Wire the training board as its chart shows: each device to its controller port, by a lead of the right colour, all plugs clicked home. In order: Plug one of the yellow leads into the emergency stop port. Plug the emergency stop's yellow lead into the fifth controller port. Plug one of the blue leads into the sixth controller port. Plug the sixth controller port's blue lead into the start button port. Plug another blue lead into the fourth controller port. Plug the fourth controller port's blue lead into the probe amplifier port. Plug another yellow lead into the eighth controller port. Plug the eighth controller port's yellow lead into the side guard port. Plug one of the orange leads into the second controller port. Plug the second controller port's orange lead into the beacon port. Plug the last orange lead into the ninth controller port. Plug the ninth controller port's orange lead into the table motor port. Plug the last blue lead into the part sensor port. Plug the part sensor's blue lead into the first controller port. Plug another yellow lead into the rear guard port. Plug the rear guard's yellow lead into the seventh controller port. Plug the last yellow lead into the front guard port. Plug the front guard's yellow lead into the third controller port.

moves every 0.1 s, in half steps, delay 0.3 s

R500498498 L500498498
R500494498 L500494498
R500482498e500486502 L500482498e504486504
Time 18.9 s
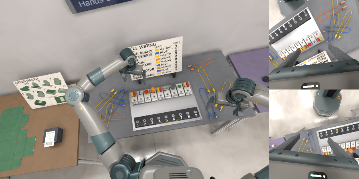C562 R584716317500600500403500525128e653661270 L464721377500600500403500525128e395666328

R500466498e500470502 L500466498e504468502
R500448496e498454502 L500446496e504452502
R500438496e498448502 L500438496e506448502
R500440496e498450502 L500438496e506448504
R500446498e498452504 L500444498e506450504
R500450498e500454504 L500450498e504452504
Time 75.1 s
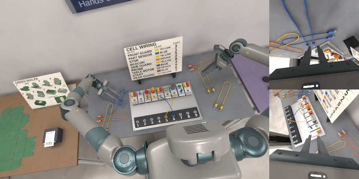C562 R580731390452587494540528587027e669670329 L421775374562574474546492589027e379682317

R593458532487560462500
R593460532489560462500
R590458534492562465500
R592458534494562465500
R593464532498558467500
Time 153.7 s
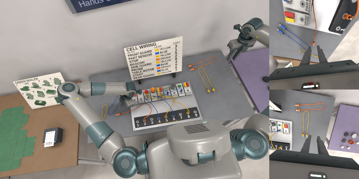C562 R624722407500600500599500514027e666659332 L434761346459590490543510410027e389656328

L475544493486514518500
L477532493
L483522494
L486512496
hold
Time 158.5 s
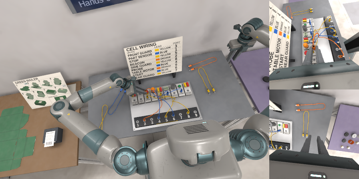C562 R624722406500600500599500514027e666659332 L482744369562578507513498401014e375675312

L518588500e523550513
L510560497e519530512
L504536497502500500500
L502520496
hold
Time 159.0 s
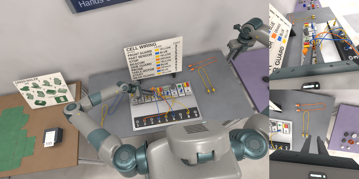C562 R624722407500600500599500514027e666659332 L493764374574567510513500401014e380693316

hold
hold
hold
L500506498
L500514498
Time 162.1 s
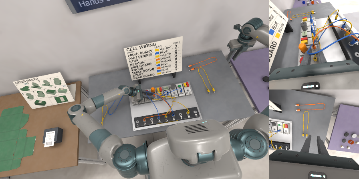C562 R624722407500600500599500514027e666659332 L491774373574567509513500401024e382699315

L421368490485486508500e459410460
L428376493472476515500e471400476
L426396495463466520500e482410484
L416416497459460523500e486418486
Re495496505 L401438500459456525500
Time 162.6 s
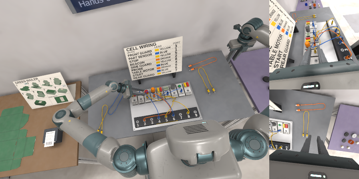C562 R624722406500600500599500514027e666659332 L475750371571569510518496402027e371686304

L391452500460454527500
L389456502462452527500
L387460504464450528500
L387464504468448528500
L387462504470448528500
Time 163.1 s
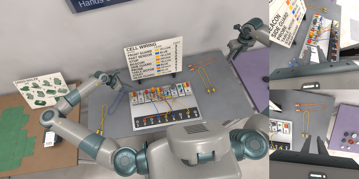C562 R624722406500600500599500514027e666659332 L455735372555583508549475416027e367669299

L385462503472446529500
L385462503474446529500
L385464501478446529500
L385462503480444530500e504466499
L383462503482444530500e506464501
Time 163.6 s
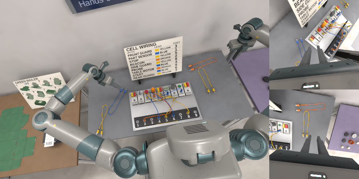C562 R624722406500600500599500514027e666658332 L431727373535593505581472448027e365660295

L383462503484444530500e508464503
L383462503488444531500
L383468503492446529500
L391488502495458524500
L403510502496472516500
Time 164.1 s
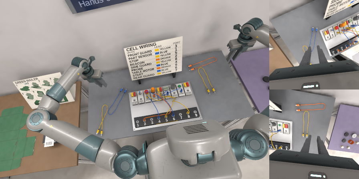C562 R624722406500600500599500514027e666658332 L406719374514599502598486488027e365653293

L435528502
L464532499
L488526498
L498516498
L500508498502500502500
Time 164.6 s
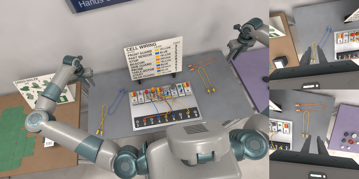C562 R624722406500600500599500514027e666659332 L387719374501600500599499513027e365652291

hold
L500500498
hold
hold
hold
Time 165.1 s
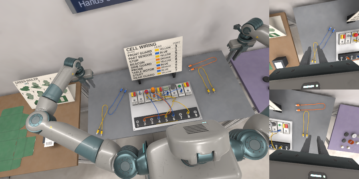C562 R624722406500600500599500514027e666659332 L386722374500600500599500513027e365653291

hold
hold
L502496498
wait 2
B500496500
B500485500
B500469500
B500454500
B500445499
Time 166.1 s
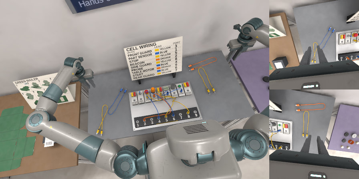C562 R624722406500600500599500514027e667659332 L386722375500600500599500513027e365653291

B500443499
B500447499
L491504495 B500457499
B500472500
hold
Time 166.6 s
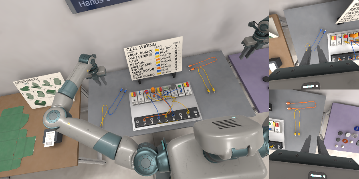C562 R648722409500600500599500513027e690659334 L410722378500600500599500513027e388653295

hold
hold
hold
hold
hold
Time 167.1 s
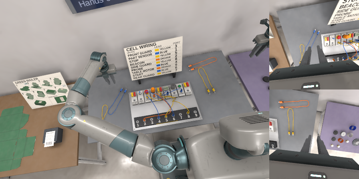C562 R660722411500600500599500513027e702658336 L422722379500600500599500513027e400654296

hold
hold
hold
R488504502
R475516509500504502500
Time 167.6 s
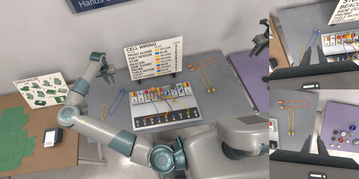C562 R660722411500600500599500513027e702659336 L422722380500600500599500513027e400653296

R455532519497514506500
R436544528497526512500
R421554534492540519500
R413560535489550525500
R411562537485558526500
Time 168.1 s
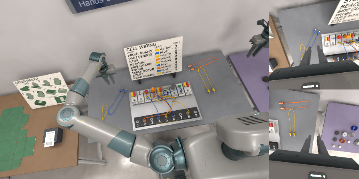C562 R656724412499600500599501511027e700659338 L421722379500600500599500513027e400653296

R411562537484560528500
R410560539480560528500
R411560537479558526500
R411560537475558525500
R411562537473558525500e435544550
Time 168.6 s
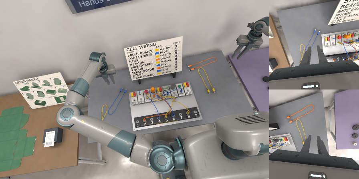C562 R638737420482598494595516475027e691666349 L421722379500600500599500513027e400653296

R410560539471556525500e429550550
R410560539469556522500
R411562537467554522500
R411562537463552522500
R411562535461550519500
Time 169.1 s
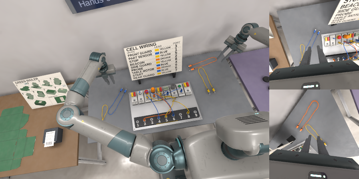C562 R619750429460591488571523434027e679675359 L421722379500600500599500513027e400653296

R409562531461546519500
R415566522468538514500
R424564513478526511500
R441554503489514505500
R460538499496506501500
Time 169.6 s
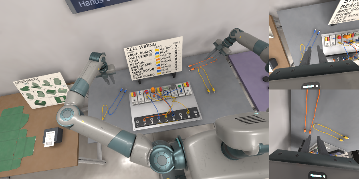C562 R600764437441579483538508408027e660689368 L421722379500600500599500513027e400654296

R478522495
R491512495
R497506496
hold
hold
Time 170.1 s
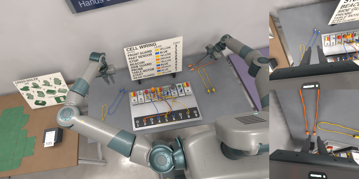C562 R587775439436574482527500404027e646699371 L421722379500600500599500513027e400654296

hold
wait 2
R503496494
R505496495
R507496495
hold
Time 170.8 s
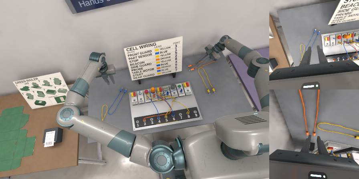C562 R587776439436575482527500404027e645699371 L421722379500600500599500513027e400654296

hold
hold
R489512493500496500500
R475526489500492500500
R460542485500490500500
R456546484500490500500
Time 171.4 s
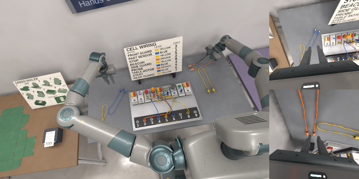C562 R587776439436575482527500404027e646699371 L421722379500600500599500513027e400654296

R462540483
R472532484
R487520488
R495510493
R499504494
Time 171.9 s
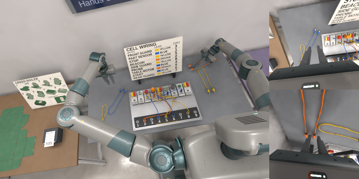C562 R580784437437574478533500405027e634704372 L421723379500600500599500513027e400654296

R501504494500500500474
hold
hold
hold
hold
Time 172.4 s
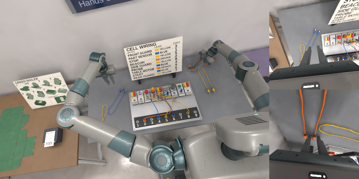C562 R578786437437574478533500406018e631706372 L421722379500600500599500513027e400654296

hold
R499488492
R499468492
R501430488
R506394487502498500500
R509366479506494503500
R510352471511488505500
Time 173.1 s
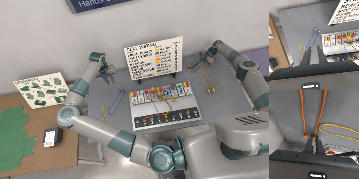C562 R578785436437575478533499406014e633705372 L421723379500600500599500513027e400654296

R513356461521476511500
R514368455531466514500
R517384448538458517500
R518396440540454517500
R521408430542452517500
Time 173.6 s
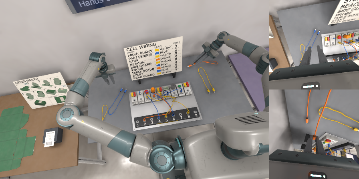C562 R579759432437575479538506408014e655689370 L421722379500600500599500513027e400654296

R524416422542452517500e576472457
R525426414544452518500e576476453
R528436409544452518500
R529448401544452516500
R531456397544454516500
